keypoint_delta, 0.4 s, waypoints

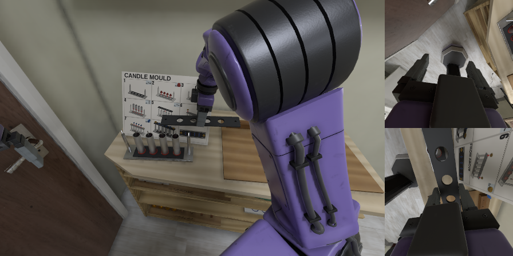R 31 386 461, -12 99 3, 5 -2 100, 48. L -412 320 195, 0 100 0, 83 0 56, 94. Base. Head -34 43. Camera 1426, 0 69 73, 100 0 0

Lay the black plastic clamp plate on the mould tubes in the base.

R356504495494495492493504472 L500500500 B500500500
